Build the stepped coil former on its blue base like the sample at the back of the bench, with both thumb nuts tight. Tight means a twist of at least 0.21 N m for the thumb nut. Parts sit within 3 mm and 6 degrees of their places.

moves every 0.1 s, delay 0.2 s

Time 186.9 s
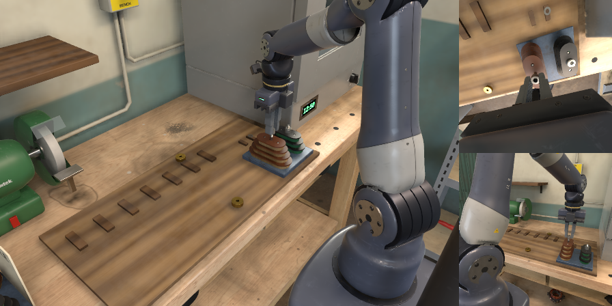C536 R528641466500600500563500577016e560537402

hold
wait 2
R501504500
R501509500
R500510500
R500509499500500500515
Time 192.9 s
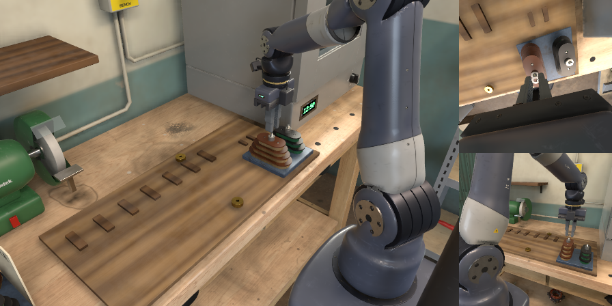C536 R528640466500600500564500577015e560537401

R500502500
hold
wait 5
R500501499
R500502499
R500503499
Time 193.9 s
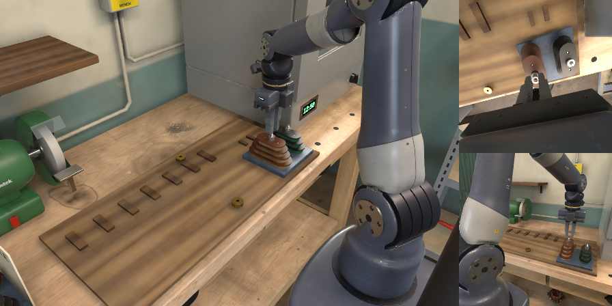C536 R528641466500600500564500577015e560537401

R500504499
R500505500
R500504500
R500503500
hold
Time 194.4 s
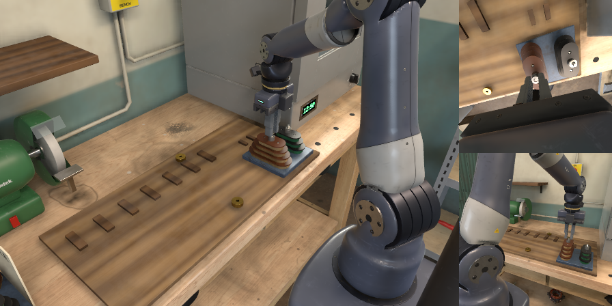C536 R528643466500600500564500577015e559537402

hold
hold
R501501499
R501502499500499500514
R500502500500499500510
hold
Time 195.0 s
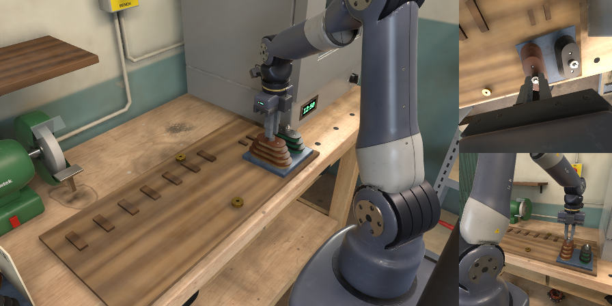C536 R528644466500600500564500577015e559538403

hold
hold
hold
R501493499
R501487498500500500517
R499483494
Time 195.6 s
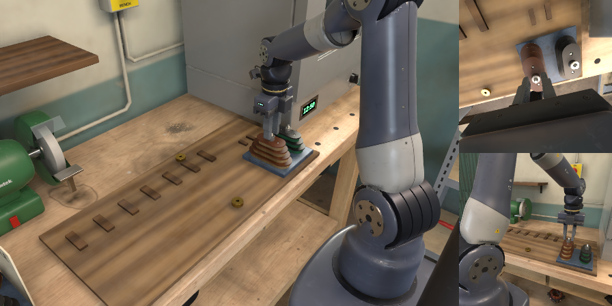C536 R528644466500600500563500577025e559538403

R495482488
R489489476
R483499466
R479510460
R478518459
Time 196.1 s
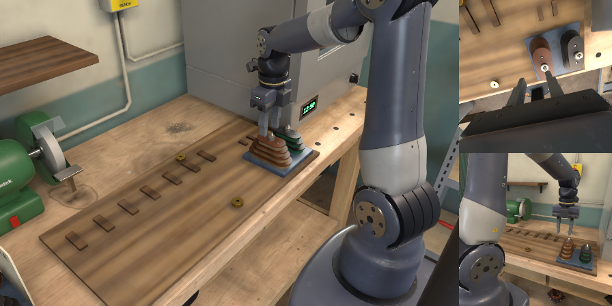C536 R524637458500600500563499577042e561535396

R479523458
R481525459
R481526459
R481527460
R483525466
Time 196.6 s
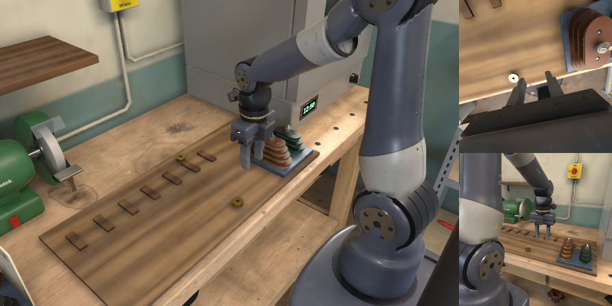C536 R513648435501600501563499577042e558534390

R486522475
R492518485
R496512494
R499506499
hold
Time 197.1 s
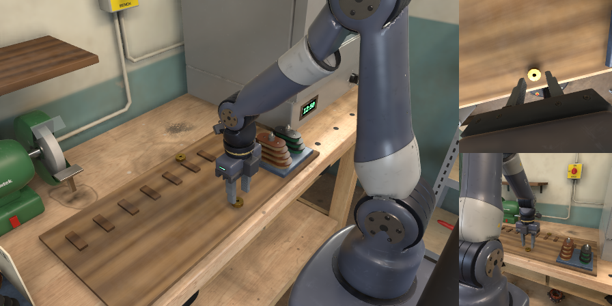C536 R506660421501600500563499577042e550536390

hold
hold
R501505500
R501511499
R500511500
R500507500
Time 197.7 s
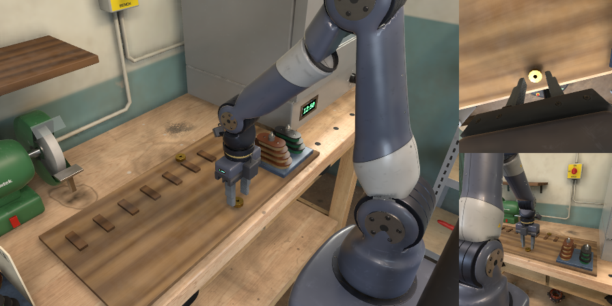C536 R505662421500600500563500577042e548537391

R501504500
hold
hold
R500499500500500500460
R500499500500500500460
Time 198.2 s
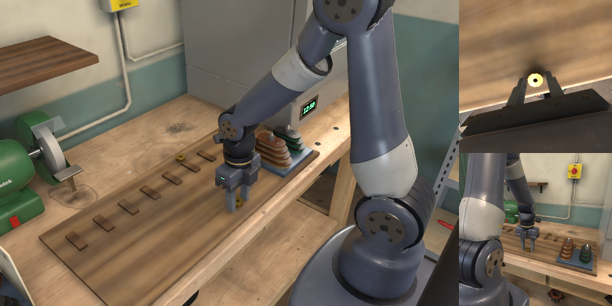C536 R506666421500600500563500577042e546538393

R501499500500500500461
R501500500
hold
hold
hold
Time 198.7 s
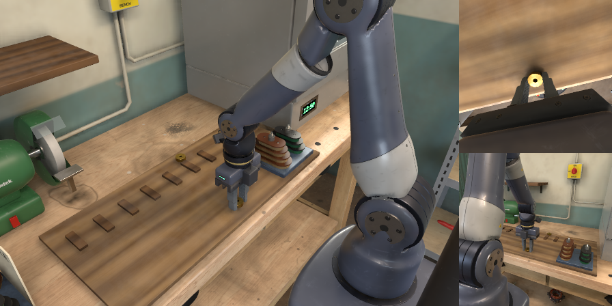C536 R505666421501600500563500577029e546538393

hold
R501494500
R502487502
R507479510
R513475520
R519473529
R523473536
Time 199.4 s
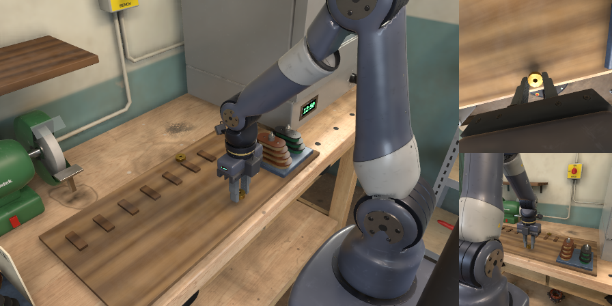C536 R507659424500600500563500577029e550536391

R526473541
R526475541
R527474541
R527474542
R527481543
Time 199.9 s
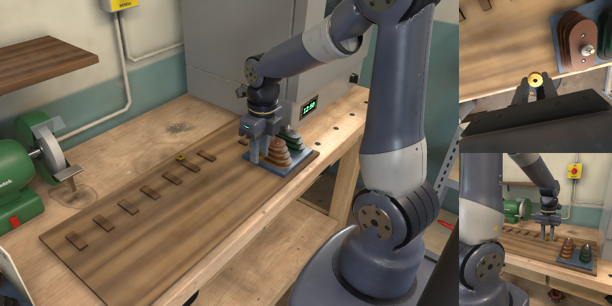C536 R520645444500600500563500577029e560534391

R527489544
R527497545
R526503545
R523508539
R519510531
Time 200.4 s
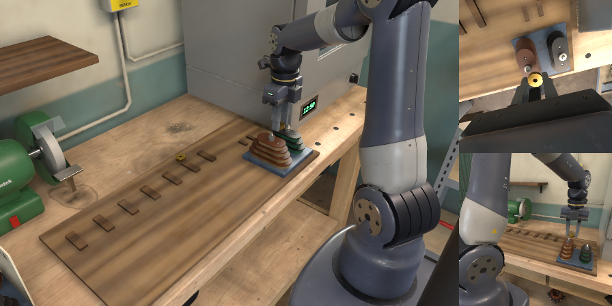C536 R535638468500600500563500577029e562536399

R513509521
R507506513
R503503506
R501502501
R500502499
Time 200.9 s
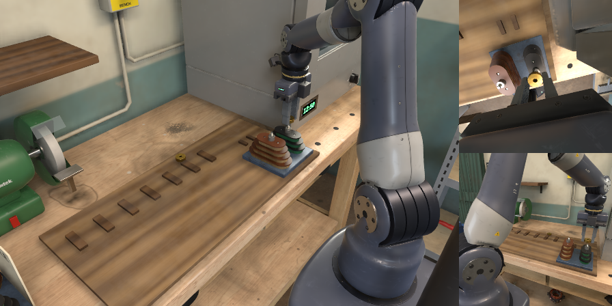C536 R542642481500600500563500577029e563540411

hold
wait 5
R501501500
R501502500
R501503500
R500503500
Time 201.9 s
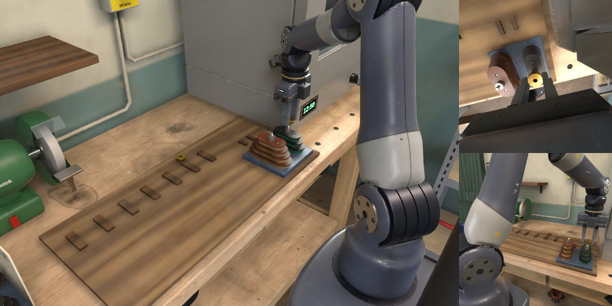C536 R542643481501600500563500577029e562541412

R500503500
R500503500
hold
R501500500
hold
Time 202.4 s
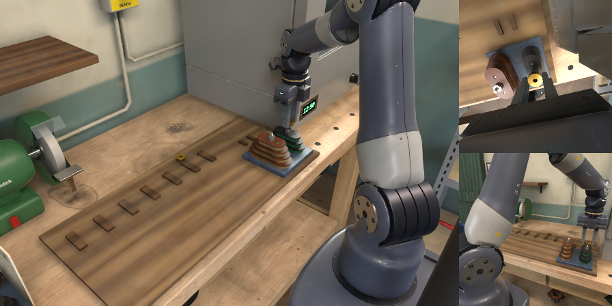C536 R542645482501600500563500577029e562541413

hold
R500501500500508500500
R500502500500517500500
R501501500500528500500
R501500501500538500500
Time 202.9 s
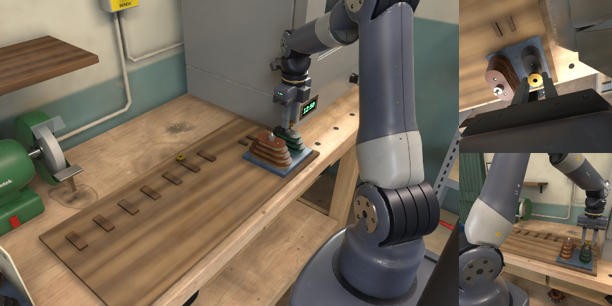C536 R542646481500600500570500572029e562541413

R501500501500544500500
R501500501501548500500
R501500501501550500500
R501500501500551500500
R502500501500551500500
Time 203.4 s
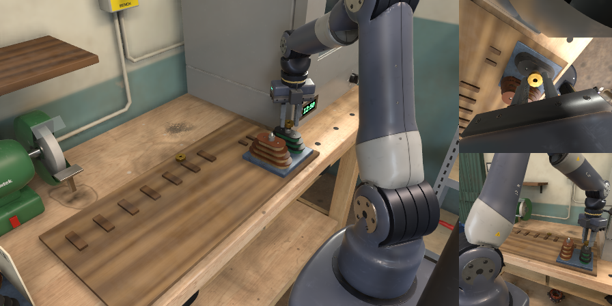C536 R542646481500600500600500504029e562541413

R502500501501550500500
R502500501500549500500
R503500500500551500500
R503500500500550499500
R503500500500549499500
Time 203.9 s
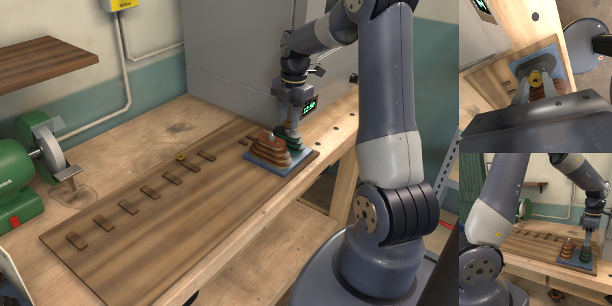C536 R542646481499600499562500421029e562542413

R503499500500550499500
R503499500500550499500
R503499500500550499500
R503499499500551499500
R503499499500550499500
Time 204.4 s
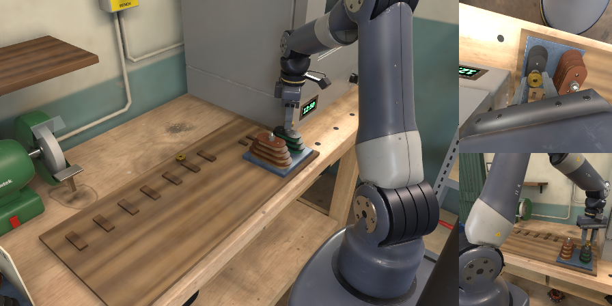C536 R541646482499600500473500404029e562542413

R503499499499546500500
R503499498499529500500
hold
hold
hold
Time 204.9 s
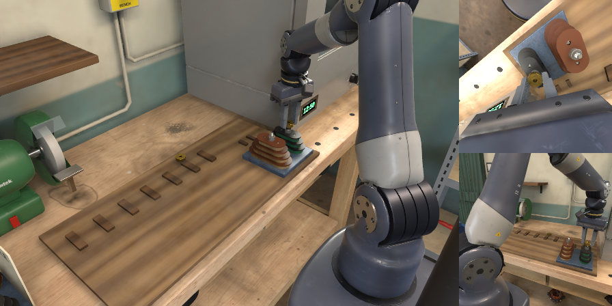C536 R541646482499600501416500446029e562541413

R502499498500489499515
R502500498500475499511
R501500499499463500500
R501500500499454500500
R501500499500449500500
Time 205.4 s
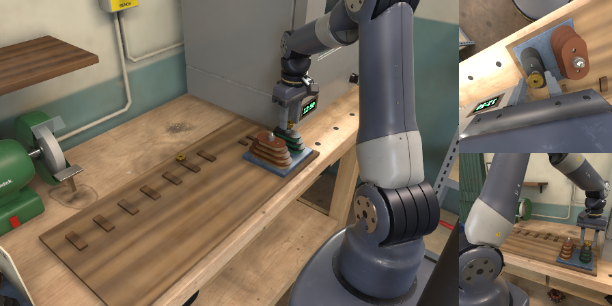C536 R542646481500600500431500427040e562541413

R500499499500449500500
R500499499500450500500
R500500500500449500500
R501499500500449500500
R501499500500449500500
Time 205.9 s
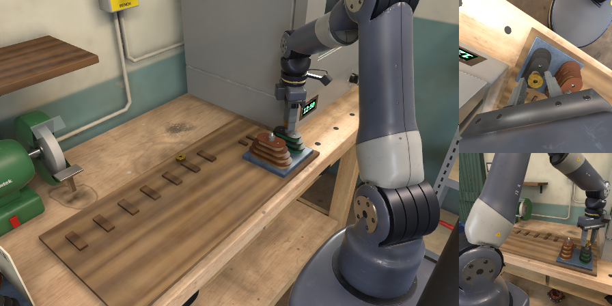C536 R542646481500600500519500402040e562542413

R501499499500449500500
R500500499500450500500
R500500499500449500500
R500499499500449500500
R500499499500449500500
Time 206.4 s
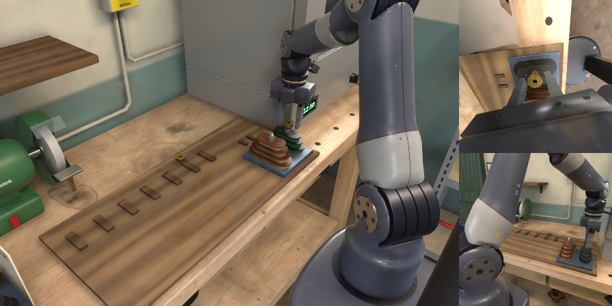C536 R542646482500600500591500459040e562541413

R501500500500449500500
R501500500500449500500
R501500500500448500500
R500500499500449500500
R500500499500449500500
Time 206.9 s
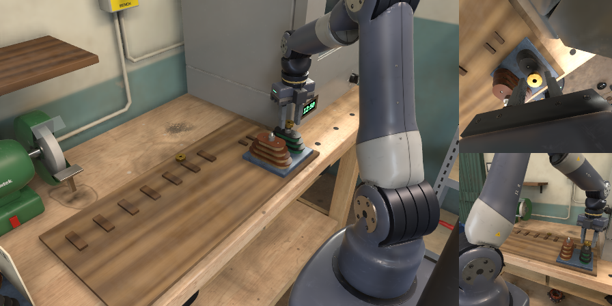C536 R542646482500600500586500551040e562541413

R500499500500450500500
R501499500500450500500
R501500500500449500500
R500500499500451500500
R500499499500460500500
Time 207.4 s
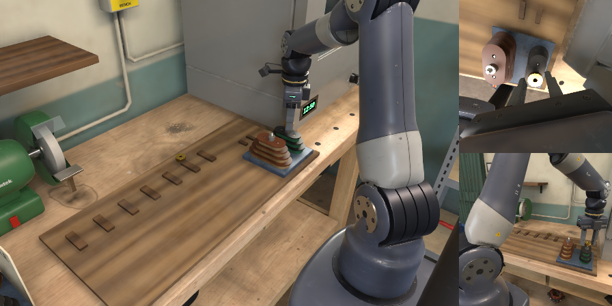C536 R542646482500600500506500600040e562541413

R500499499500470500460
R500499500500491500500
R500500500500512500500
R501500499500533500500
R501500499500548500500
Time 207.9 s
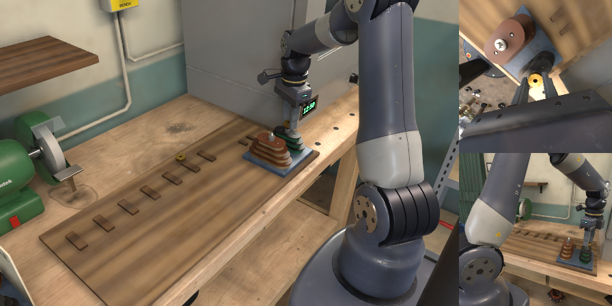C536 R542646482500600500459500591029e562542413

R501500499500554500500
R501500499500554500500
R501500499500554500500
R501500499500554500500
R501500499500554500500
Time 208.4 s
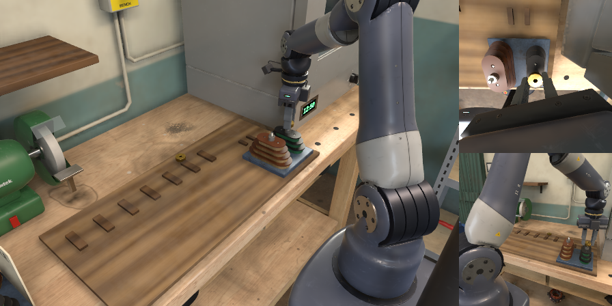C536 R542646482500600500547500588028e562541413

R501500499500554500500
R501499499500554500500
R501499499500554500500
R501499500500554500500
R501500500500554500500
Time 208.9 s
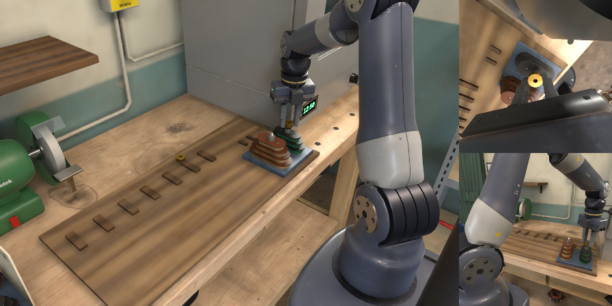C536 R542646482500600500600500506028e562541413

R502500500500554500500
R502499500500554500500
R502499499500555500500
R502499499500554500500
R502499499500555500500
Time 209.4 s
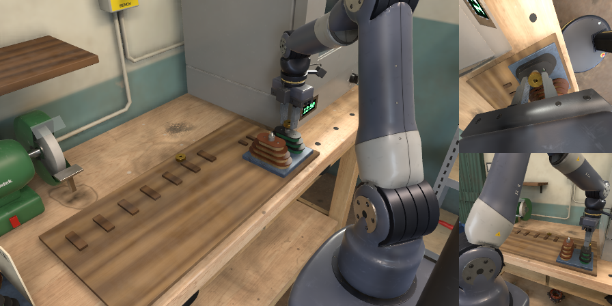C536 R542646481500600500558500418028e562541413

R502499499500554500500
R502499499500554500500
R502499499500554500500
R502499499500554500500
R502499499500550500500
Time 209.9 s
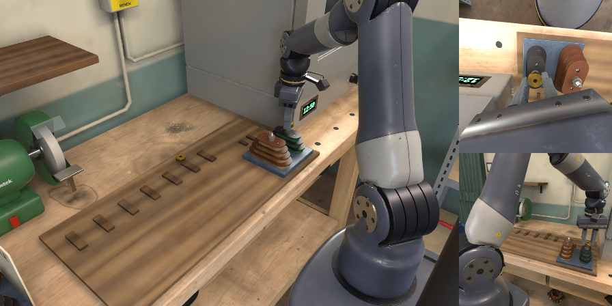C536 R542646482500600500459500409028e562542413

R502499499500531500500
hold
hold
R501499498500500500500
hold
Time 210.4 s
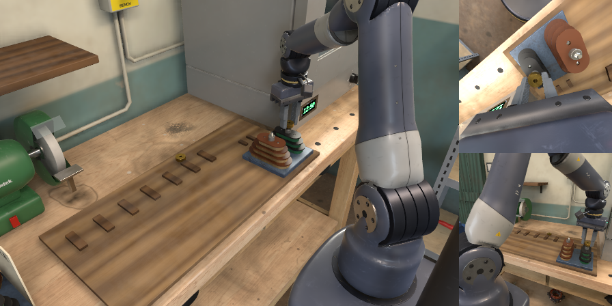C536 R542646482500600500415500447028e562542413

hold
R502499499500488500515
R502498499500474500511
R501499499500462500500
R500500499500454500500
R500500499500450500500
R501499500500450500500
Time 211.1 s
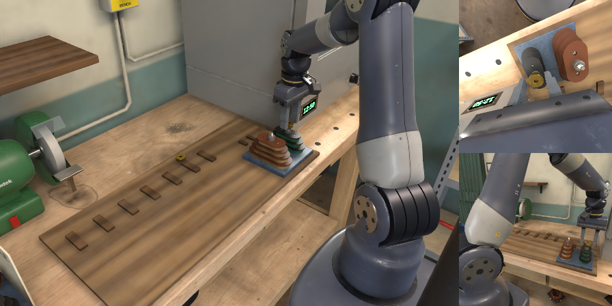C536 R542646481500600500438500421039e562541413

R501499500500449500500
R501500500500448500500
R500500499500449500500
R500500499500449500500
R500499500500449500500
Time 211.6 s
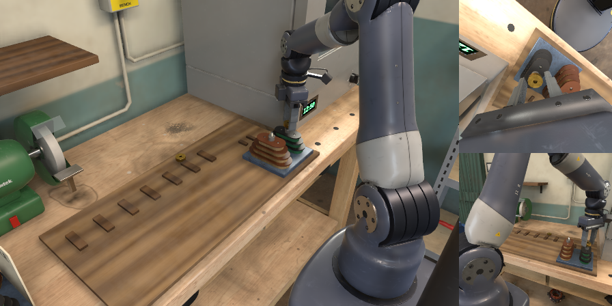C536 R542646481500600500528500404039e562541413

R500499500500449500500
R500500500500449500500
R501500499500449500500
R501500499500448500500
R500499500500449500500
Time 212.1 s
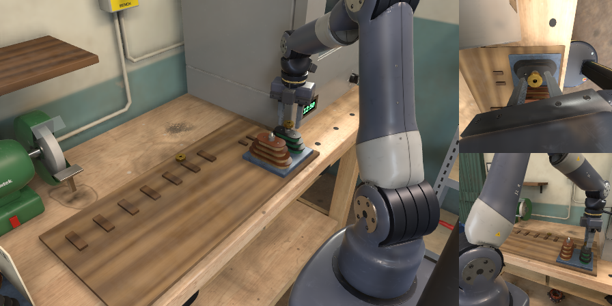C536 R542646482500600500595500468039e562541413

R500500500500449500500
R501500500500449500500
R501499499500449500500
R500499500500449500500
R500499500500450500500
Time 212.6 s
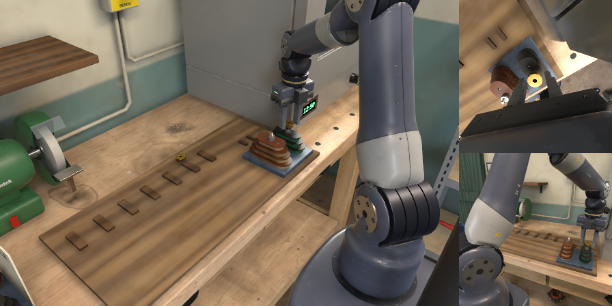C536 R542646482500600500580500560039e562541413

R500500500500449500500
R501500499500449500500
R501500499500450500500
R501499499500458500500
R500499500501471500461
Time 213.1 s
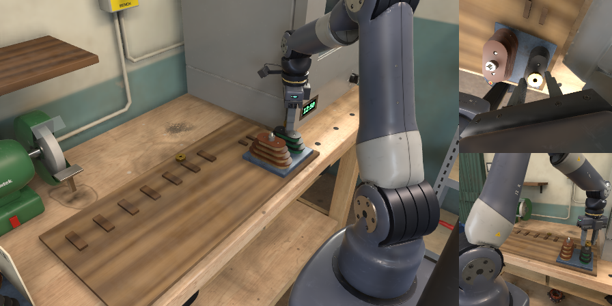C536 R542646482500600500497500600039e562542413

R500500500501491500500
R500500499500512500500
R500500499500533500500
R500500499500548500500
R500500499499553500500
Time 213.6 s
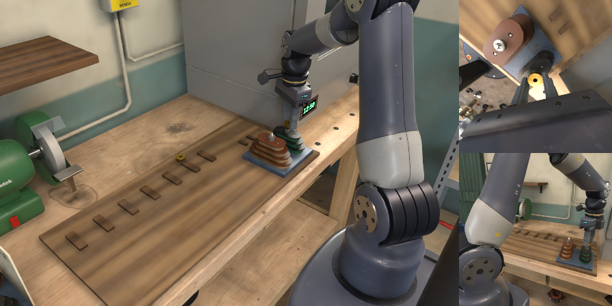C536 R542646482500600501463499593029e562541413

R500500499499554500500
R500501500500555500500
R500501500500555500500
R500501500500554500500
R500500500500554500500
